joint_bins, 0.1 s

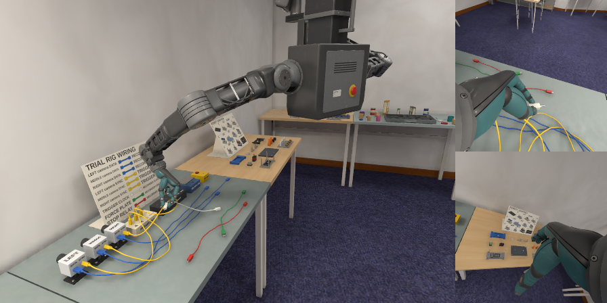R joints 113 89 -75 130 -89 91 -140, 399 -352 622, 0 0 -100, 100 0 0, 96, tips 15 -12 123, 21 106 124, 4 106 125, -13 107 122. L joints -4 79 -26 81 87 -92 -109, 227 634 173, -35 49 -80, 45 84 31, 0, tips 13 -37 124, 16 -58 126, 7 -45 62, -10 -43 56. Torso joints 566. Base. Camera -694 1004 681, 77 -56 -30, -60 -80 -4

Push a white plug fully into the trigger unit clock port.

128 128 128 128 128 128 128 255 128 128 128 128 128 128 128 128 128 128 128 128 123 134 131 131 135 143 142 0 127 130 128 128 126 129 128 128 128 128 128 128 128 128 128 128
